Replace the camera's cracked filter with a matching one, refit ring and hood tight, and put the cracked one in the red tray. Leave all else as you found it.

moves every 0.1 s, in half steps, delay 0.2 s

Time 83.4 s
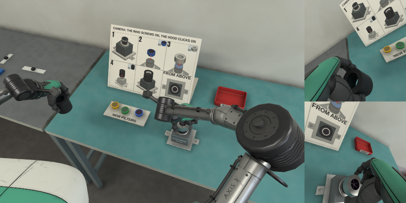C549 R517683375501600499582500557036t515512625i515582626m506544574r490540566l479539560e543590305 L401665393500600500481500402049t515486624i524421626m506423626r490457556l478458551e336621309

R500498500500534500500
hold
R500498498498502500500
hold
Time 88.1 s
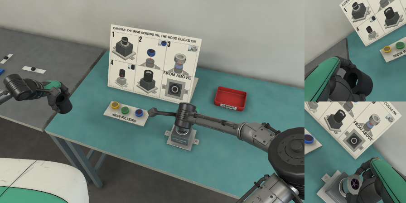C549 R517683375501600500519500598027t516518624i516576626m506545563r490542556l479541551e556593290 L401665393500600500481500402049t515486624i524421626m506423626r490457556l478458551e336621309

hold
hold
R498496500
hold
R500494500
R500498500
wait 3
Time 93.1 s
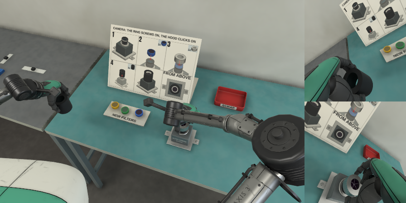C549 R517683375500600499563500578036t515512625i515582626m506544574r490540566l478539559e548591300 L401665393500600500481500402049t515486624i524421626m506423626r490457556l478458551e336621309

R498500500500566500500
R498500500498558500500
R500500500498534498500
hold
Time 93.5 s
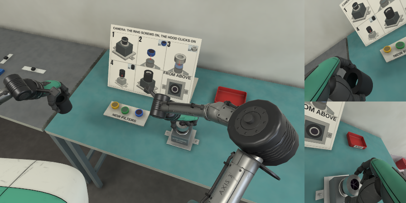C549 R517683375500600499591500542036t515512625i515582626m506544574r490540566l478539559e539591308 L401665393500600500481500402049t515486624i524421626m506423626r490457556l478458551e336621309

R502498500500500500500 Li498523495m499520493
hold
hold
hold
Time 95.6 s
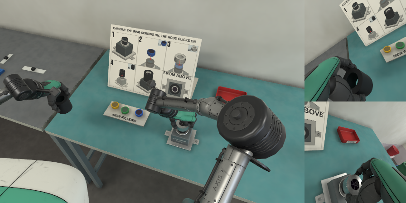C549 R517683375500600499594500533027t515517624i515575625m506544567r490541559l479540554e538591309 L401665393500600500481500402049t515486624i524421626m506423625r490457556l478458551e336621309

hold
hold
Rm500501498r499501499l500501499
hold
hold
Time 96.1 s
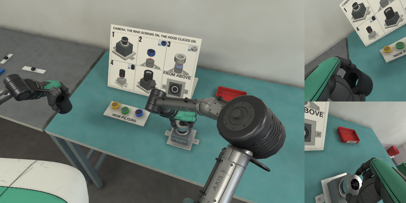C549 R517683375500600499594500533027t515517624i515575625m506545563r490542556l479541551e538591309 L401665393500600500481500402049t515486624i524421626m506423625r490457556l478458551e336621309

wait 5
R498498500500490500500
R498498500500466500500
R500498500500444500500
R500498498500434500500
R500498498500434500500
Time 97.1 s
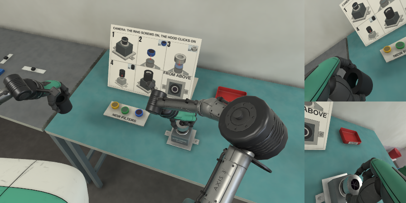C549 R517683375501600499589500546027t515518624i515575625m506545563r490542556l479541551e542591306 L401665393500600500481500402049t515486624i524421626m506423625r490457556l478458551e336621309

R500498498500434500500
R500498498500434502500
R500498498500432502500
R500498498500432502500
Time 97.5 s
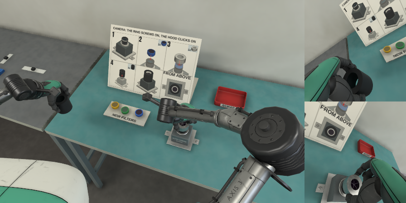C549 R517683375501600499559500581027t515517624i515575625m506545563r490542556l479541551e550591297 L401665393500600500481500402049t515486624i524421626m506423625r490457556l478458551e336621309

R500498500502442500500
R500498498502468500500
hold
hold
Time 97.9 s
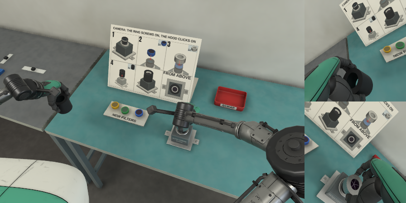C549 R517683375501600500520500598027t516517624i515574625m506545563r490542556l479541551e557593290 L401665393500600500481500402049t515486624i524421626m506423625r490457556l478458551e336621309

hold
R500498498500500500500
hold
R500498500
hold
R500496500
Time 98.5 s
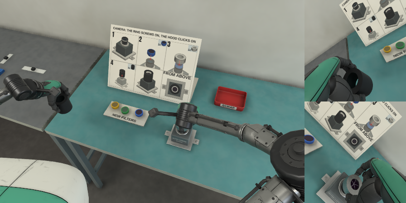C549 R517683375501600500519500598027t516517624i515575625m506545563r490542556l479541551e557594290 L401665393500600500481500402049t515486624i524421626m506423625r490457556l478458551e336621309

R500494498
hold
R500500500
hold
R500498498
hold
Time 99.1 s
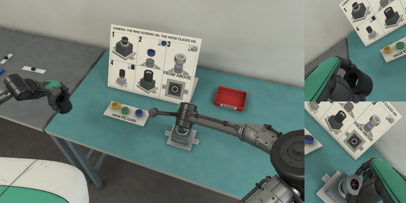C549 R517683375501600500519500598027t516517624i515574625m506545563r490542556l479541551e557594290 L401665393500600500481500402049t515486624i524421626m506423625r490457556l478458551e336621309

hold
hold
Lt503458486i496523495m501520494
hold
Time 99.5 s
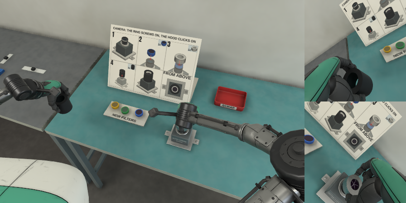C549 R517683375501600500519500598027t516517624i515574625m506545563r490542556l479541551e557594290 L401665393500600500481500402049t515486624i523421625m507423625r490457556l478458551e336621309

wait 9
Rt500510499i501490499l500501500
Rt500502500i500498500l500501500
Rt500499500i500501500l500499500
Rt500498500i500501500l500499500
Rt500498500i500501500
Rt500497500i500502500
Rt500496500i500505500m500499503r500499502l501500502
Rm500499507r501497503l501498503
Rm500498507r500499506l501499505
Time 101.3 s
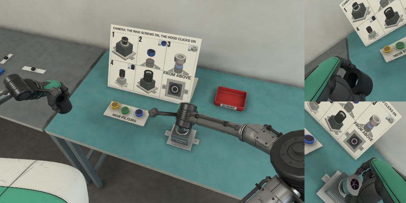C549 R517683375501600500519500598034t516513624i515579626m506544563r490542557l478541551e557594290 L401665393500600500481500402049t515486624i523421625m507423625r490457556l478458551e336621309

Rt499500500m500500506r500499504l500499503
Rm500500505r500500503l500500502
Rr500500502l500500502
Rr500500502
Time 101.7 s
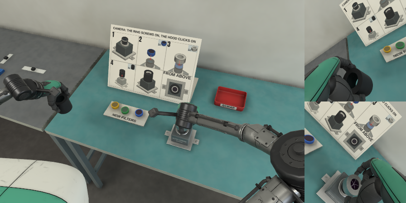C549 R517683375501600500519500598036t515512624i515582626m506543572r490540562l478539556e557594290 L401665393500600500481500402049t515486624i523421625m507423625r490457556l478458551e336621309

Rr500500502
Rm500500501r500500502l501500502
Rr500500502
hold
Rl500500501
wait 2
Rt500504500i500497500
Rt500505500i500496500
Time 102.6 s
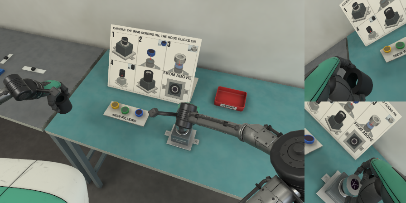C549 R517683375501600500519500598036t515512624i515582626m506543574r490540566l479539560e557594290 L401665393500600500481500402049t515486624i523421625m507423625r490457556l478458551e336621309

Ri500495500
Rt500504500i500495500
Rt500504500i500494500
Rt500501500i500498500
Rt501509499i501490498m500500498r500500499l500500499
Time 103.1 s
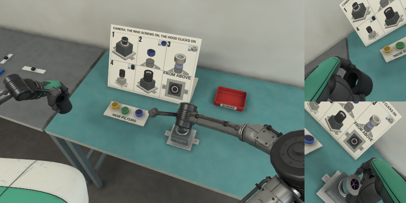C549 R517682375501600500519500598028t515517624i515576626m506543574r490540566l479539559e557594290 L401665393500600500481500402049t515486624i523421625m507423625r490457556l478458551e336621309

Rt501517497i502482496m500500497r500500497l500500497
Rt502522495i503478494m500500497l501500497
Ri502479495m500500497r500500497
Rt501522495i502478495m500500497r500500497l501501498
Rm500500497l500500498
Rm500500497r500500497l500500498
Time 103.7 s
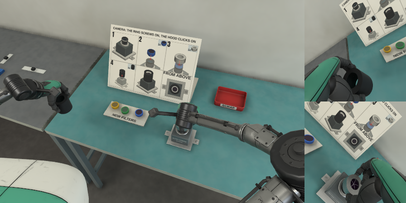C549 R517683375501600500519500598026t515518624i515575625m507543570r490540562l479539556e557594290 L401665393500600500481500402049t515486624i523421625m507423625r490457556l478458551e336621309

Rm500500497r500500497l500500498
hold
Rm500500497r500501498l500501498
hold
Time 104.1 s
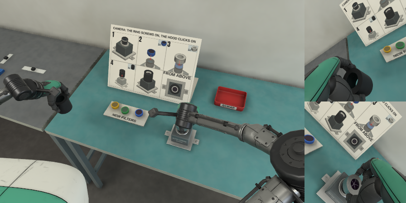C549 R517683375501600500519500598026t515518624i515575625m507543566r490540559l479540553e557594290 L401665393500600500481500402049t515486624i523421625m507423625r490457556l478458551e336621309

Li498523496m499520494
Rm500501498r500501499l500501499
hold
hold
R500498498500486500500m500501500r499501499l500501499
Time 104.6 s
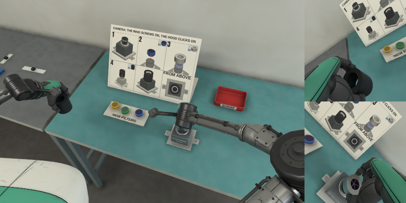C549 R517683375501600500519500598026t515518624i515575625m507544563r490541557l479541552e557594290 L401665393500600500481500402049t515486624i523421626m506422626r490457556l478458551e336621309

R500498498500470500500
R502498498500452500500
R502498498500440500500
R502498498500436500500
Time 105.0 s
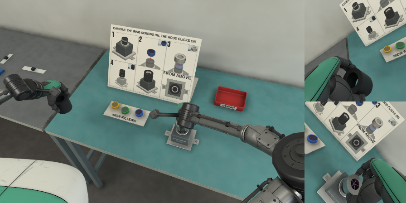C549 R517683375502600500506500600027t515518624i514575625m507545563r490542556l478542551e558594288 L401665394500600500481500402049t515486624i523421626m506422626r490457556l478458551e336621309

R502496500500436500500
R500496500500438502500e525546485
R500498500500438502500
R502498500500436502500
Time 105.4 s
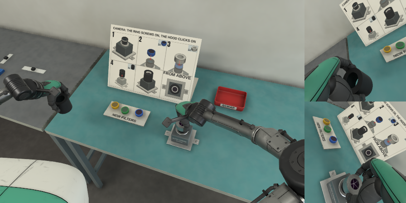C549 R517682375502600500463500593027t516518624i514575625m507545563r490542556l478542551e561597285 L401665394500600500481500402049t515486624i523421626m506422626r490457556l478458551e336621309

R502498500500432500500
R500498498500428500500t499521495i504477494r500501500
R500498498500428500500
R500498498500428500500
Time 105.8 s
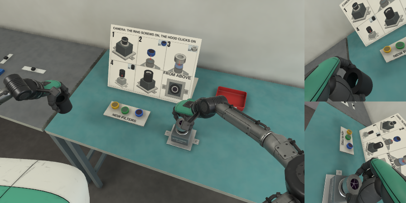C549 R517682375501600501427500568027t516518624i514575625m507545563r490542556l478542551e563608286 L401665393500600500481500402049t515486624i523421626m506422626r490457556l478458551e336621309

R500498498500430500500
R500496498500430500500
R500496498500430500500
R500496500500430500500
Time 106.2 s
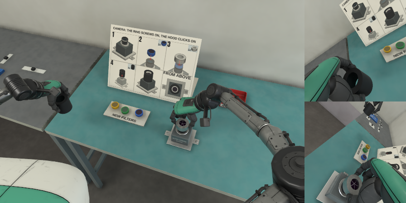C549 R517682375500600501403500525026t514519624i516575625m507545563r490543556l478542551e559611295 L401665394500600500481500402049t515486624i523421626m506422626r490457556l478458551e336621309

R502496500500430500500e452500557
R500496498500436500500
R500496498500450498500t503521496
R500496498500468498500
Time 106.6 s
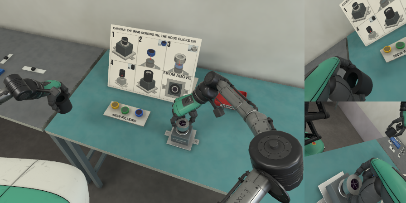C549 R517682375499600501403499477026t513519624i516575625m507545563r490543556l478542551e551612306 L401665394500600500481500402049t515486624i523421626m506422626r490457556l478458551e336620309

Lt502459487i498523495
R502496498500496500500
hold
hold
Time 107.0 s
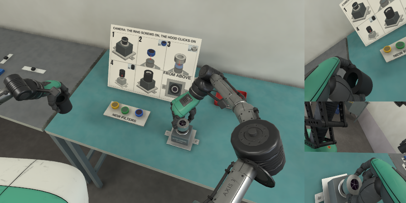C549 R517682375499600501409500459027t514518624i516575625m507545563r490543556l478542551e547612309 L401665394500600500481500402049t514486624i524421626m506422626r490457556l478458551e336620309

hold
R500498498
hold
hold
Rt504522495i502478495
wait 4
Rt503516497i501484497
Rt501505499i500495499 Lt505459487
Rt500499500i500501500
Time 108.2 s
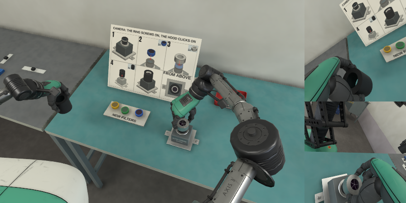C549 R517682375499600501409500459027t514518624i516575625m507545563r490543556l478542551e547612309 L401665394500600500481500402049t514486624i524421626m506422626r490457556l478458551e336620309

Rt500499500
Rt500498500i500502500
R500500500t500498500i500502500
R500500500t501494500i501506500m500499502r500499502l500499501
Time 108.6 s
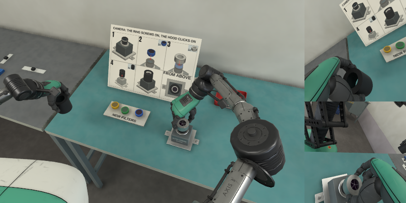C549 R517682375499600501409499459030t514516624i515577626m507545563r490543556l478542551e547612309 L401665393500600500481500402049t515486624i524421626m506422626r490457556l478458551e336620309

Rt501491500i500509500m500499506l500498504
Rt501493500r500498506l501498506
Rm500500506r500499504l500499504
Rm500500505l500500502
